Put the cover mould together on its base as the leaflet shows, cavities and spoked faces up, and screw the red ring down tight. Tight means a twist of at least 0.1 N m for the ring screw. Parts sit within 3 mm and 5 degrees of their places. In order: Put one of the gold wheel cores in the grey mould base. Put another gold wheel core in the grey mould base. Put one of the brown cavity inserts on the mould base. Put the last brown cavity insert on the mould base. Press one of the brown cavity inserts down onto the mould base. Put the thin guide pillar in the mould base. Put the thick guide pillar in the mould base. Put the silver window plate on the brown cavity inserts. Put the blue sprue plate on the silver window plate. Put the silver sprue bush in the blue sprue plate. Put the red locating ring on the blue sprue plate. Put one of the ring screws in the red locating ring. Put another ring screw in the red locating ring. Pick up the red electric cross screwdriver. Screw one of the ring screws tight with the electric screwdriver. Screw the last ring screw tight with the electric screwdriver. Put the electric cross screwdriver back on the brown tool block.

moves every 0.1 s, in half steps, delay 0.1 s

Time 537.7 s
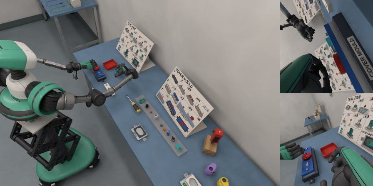C551 R453778527418557506507500600030t516516607i516578608m506544574r490540566l479539560e432752443 L404782563542519589409510541000t517463606i520448608m507456567r490458560l478460555e281747533

L500516502509514491500
L500514502507510493500
L502508500
hold
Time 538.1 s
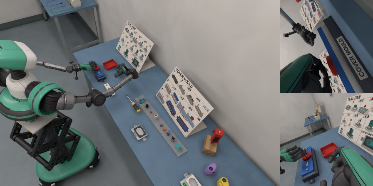C551 R453778527418557506507500600030t516516607i516578608m506544574r490540566l479539560e432752443 L405785563552509585415512551000t517462606i520448608m507456567r490458560l478460555e279752530

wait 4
L498498500
hold
L500498500
hold
hold
hold
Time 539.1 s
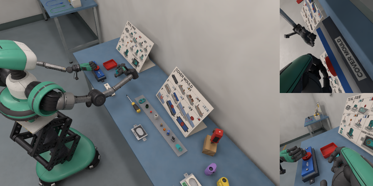C551 R453778527418557506507500600030t516516607i516578608m506544574r490540566l479539560e432752443 L405785563553508584415512552000t517462606i520448608m507456567r490458560l478460555e279753530

L502502498
L506506495
L506508495
L504508498
L502506498
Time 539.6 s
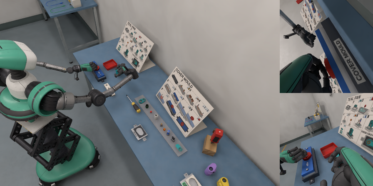C551 R453778527418557506507500600030t516516607i516578608m506544574r490540566l479539560e432752443 L406786563553508585415512552000t517462606i520448608m507456567r490458560l478460555e280753530

hold
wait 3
L498502500
hold
L498504502
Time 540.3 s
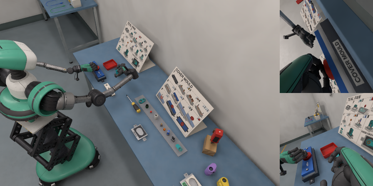C551 R453778527418557506507500600030t516516607i516578608m506544574r490540566l479539560e432752443 L406787563553508584415512552000t517462606i520448608m507456567r490458560l478460555e280754530

hold
L500504500
hold
L500502498
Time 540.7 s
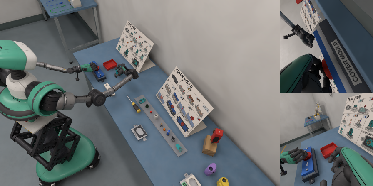C551 R453778527418557506507500600030t516516607i516578608m506544574r490540566l479539560e432752443 L406788563553508584415512552000t517462606i520448608m507456567r490458560l478460555e281754529

L500502498
hold
L500502500
L500500500
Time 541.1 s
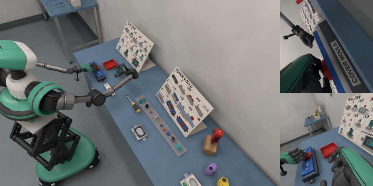C551 R453778527418557506507500600030t516516607i516578608m506544574r490540566l479539560e432752443 L406788563553508585415512552000t517462606i520448608m507456567r490458560l478460555e281754529

hold
hold
hold
hold
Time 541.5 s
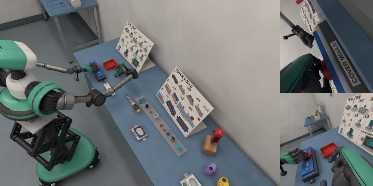C551 R453778527418557506507500600030t516516607i516578608m506544574r490540566l479539560e432752443 L406788563553508584415512552000t517462606i520448608m507456567r490458560l478460555e281754529

hold
Lt501499499i500501499m500500501
Lt500499500i500501500m500500501
Lt500501500i500499500m500500499
Lt500502500i500498500m500500499
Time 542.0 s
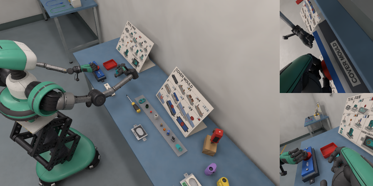C551 R453778527418557506507500600030t516516607i516578608m506544574r490540566l479539560e432752443 L406788563553508584415512552000t517463606i519448608m507456568r490458560l478460555e281754529

hold
L500498500i500497500m500500501r500500501l500500501
Li499496500m500500504r500501503l501501502
Li499496500m499500506r500502503l501501503
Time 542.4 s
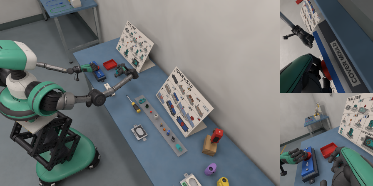C551 R453778527418557506507500600030t516516607i516578608m506544574r490540566l479539560e432752443 L406788563553508584415512552000t517464606i519445608m507456567r490458561l478460555e281754529

Lr500502503
Lt501500500r500500502l500500502
Lm500500502r500500502l500500502
Lr500500502
hold
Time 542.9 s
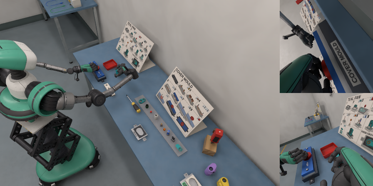C551 R453778527418557506507500600030t516516607i516578608m506544574r490540566l479539560e432752443 L406788563553508584415512552000t518465606i519442608m506457574r490460566l478461559e281754529

hold
L500482500
L500464500
L496450504492496505500
L490450505485492510500
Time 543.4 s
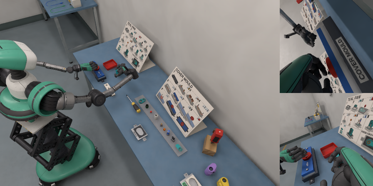C551 R453778527418557506507500600030t516516607i516578608m506544574r490540566l479539560e432752443 L406784563553509585415512552000t518465606i519442608m506457574r490460566l478461559e280753530

L485456510477488512500
L483470510471486515500
L481480514468484517500
L481482514466484518500t500503500i500497500
